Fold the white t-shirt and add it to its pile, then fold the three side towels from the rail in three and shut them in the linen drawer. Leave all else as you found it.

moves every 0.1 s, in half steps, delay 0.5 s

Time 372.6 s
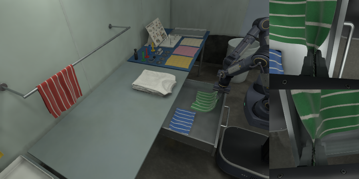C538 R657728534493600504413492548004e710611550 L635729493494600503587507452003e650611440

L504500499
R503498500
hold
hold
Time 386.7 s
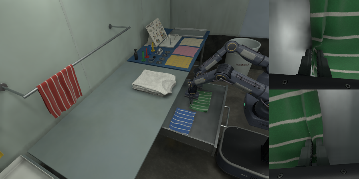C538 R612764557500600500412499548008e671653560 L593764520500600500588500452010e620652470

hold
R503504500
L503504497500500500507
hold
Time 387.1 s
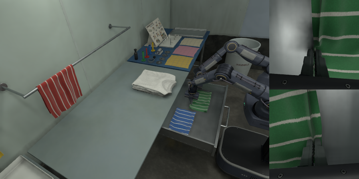C538 R612764557500600500412500548003e671653560 L592764520499600500588501452003e621652470

hold
hold
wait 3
L503504497499500501490
hold
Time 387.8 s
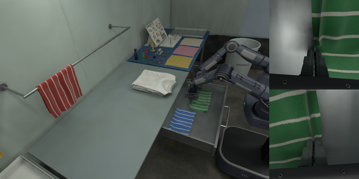C538 R612764557500600500412500548003e671653560 L592764520499600501588501452004e620652470

hold
hold
hold
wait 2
R503498500 L503498497499500499500
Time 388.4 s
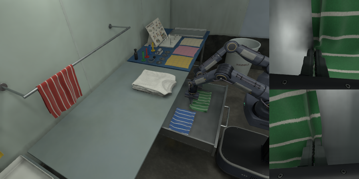C538 R612764557500600500412500548003e671653560 L593764520499600500588501452004e621651470

R504492499 L503492497
R506480497 L504482496
R507470496 L509470494500502500500
R511464494 L511464494
R516468490 L513466493
R517468492 L517468492500500497500
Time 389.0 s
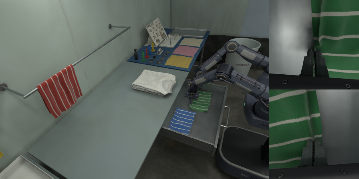C538 R612764557500600500412500548003e671653560 L593764520499600500588501452003e621651470

R518470490 L520468489
R521470487 L521470487
R523472486 L524472488
R526476486 L526474486
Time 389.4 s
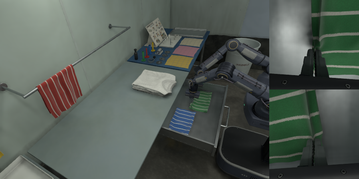C538 R614759556500600500412500548003e673649560 L594759519500600500587500452003e622647468

R530478485 L527476485
R530478485 L526480483
R527480485 L524482485
R520484489 L520486489
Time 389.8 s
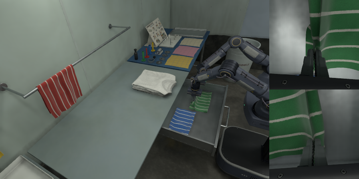C538 R617753554500600500412500548003e677642559 L597753518501600500587499451003e624642465

R513490493 L514490492
R507494499
hold
hold
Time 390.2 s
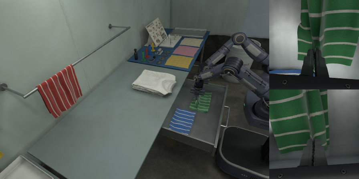C538 R622749551500600500412500548003e681637558 L602749515501600500587499451003e627636462

R501500499
L501498499
R501498499
R506496497 L506494497
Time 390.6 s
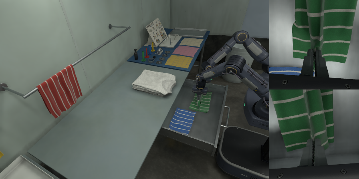C538 R625746549500600500412500548003e683634558 L605746513501600500587499452003e628634461

R509492494 L510490496
R516484490 L517484492
R520478486 L523478489500500503500
R526474483 L528472486
R528470483501502499500 L533470485
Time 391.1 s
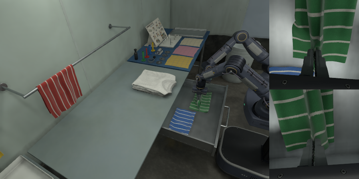C538 R625746549500600500412500548003e683634558 L605746513501600500587499452003e628634461

R531472481 L534472483
R536472479 L536474482
R537476481 L537476481
R538478479 L538478479
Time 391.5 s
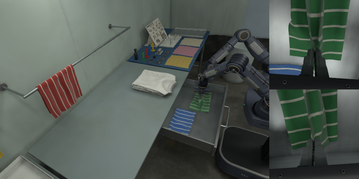C538 R628743548500600500412500548003e685631557 L608743511500600500587500451003e631630459

R540482478 L541480479
R540482478 L541482479
R541482479 L541484479
R541484476 L540486478
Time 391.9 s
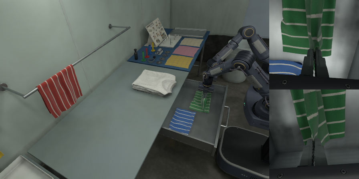C538 R635737543500600501413500549003e690625555 L616737508500600500587500451003e635624455

R541490476 L540488478
R538494479 L536492479
R528498486499500499500 L527496485499500499500
R514500492497500497500 L514500492497500497500
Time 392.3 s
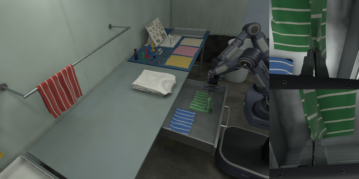C538 R642734540500600501413500549003e696620553 L623734504500600500587500452003e640619451

R497504503496500493500 L499504501497500494500
R483508511494500491500 L483506508496500493500
R472510517494500491500 L472508517496500490500
R466510519494500491500 L466508519494500489500
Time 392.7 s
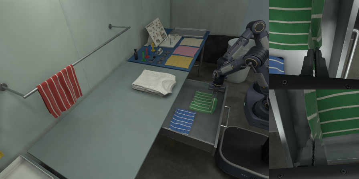C538 R650731535500600501413500549003e701616551 L631731500500600500587500452003e644616448

R464510521496500490500 L464508521494500491500
R464510521496500490500 L463510519494500491500
R464512521494500491500 L463512519494500491500
R464514518493500490500 L463514519496500490500
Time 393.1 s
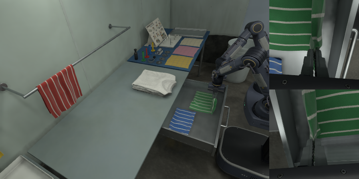C538 R649733536505600497413506549003e700618553 L630732500504600497587495452003e643617449

R466516517493500490500 L466516519496500490500
R466518517494500491500 L466518517494500491500
R469522517496500490500 L469520517494500491500
R470524518496500490500 L470522515494500491500
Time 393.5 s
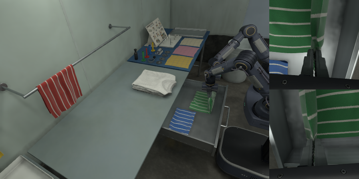C538 R643735540511599495413512549003e693624556 L623734504510599494587488452003e636623453

R470526518496500493500 L472526517494498491500
R472526517496500493500 L472528517494500491500
R473528515496500493500 L472530517496500493500
R474530514496500493500 L473532515497500494500
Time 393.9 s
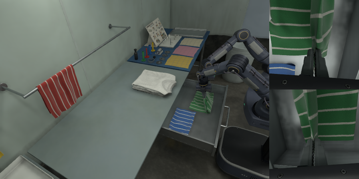C538 R634739544519598489415522548003e685632559 L614738508518598489585479452003e630631458

R477532514497500494500 L474534514497500494500
R477534514497500494500 L477536514497500494500
R479536513497500494500 L479536513497500494500
R481536513 L480536511499500496500
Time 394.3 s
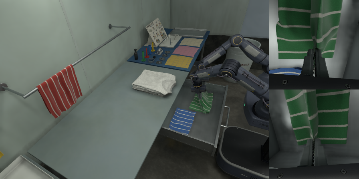C538 R628744548525596486416529547003e678642560 L608744512525596485584471454003e624640464

R484534510497500497500 L483536508497500497500
R489528508 L489530506497500497500
R493522504500500497500 L493522504
R494512503 L494512503
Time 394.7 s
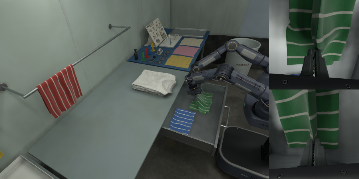C538 R623750550529594484418533546003e672652561 L603750515529594484583467454003e620651469

R499506499
hold
hold
hold
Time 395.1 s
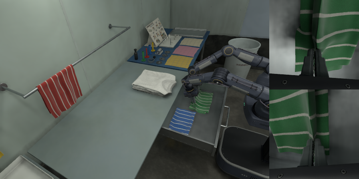C538 R619758553532593482419537545003e668662560 L599758517532593482581463455003e618660473

R501496501499500501528 L503498500500500500528
L504498499
R501496501 L506496497501498501500
R503496500500498503500
hold
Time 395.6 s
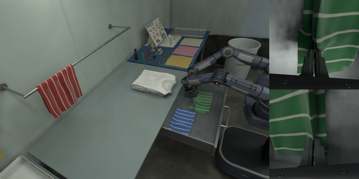C538 R618760553533593483419537545003e667665560 L598760517532593482581463455003e618662474

hold
hold
hold
hold
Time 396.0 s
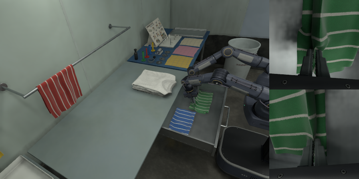C538 R618759553532593482419537545008e667664560 L599759517532593482582464455013e618662473

R500496500501500501500 L499496496503500503500
R499496501504502504500 L496494493504502504500
R496492504507502510500 L489492491507502510500
R494490508508500514500 L483490491508500514500
R489490511510500518500 L477490491510500518500
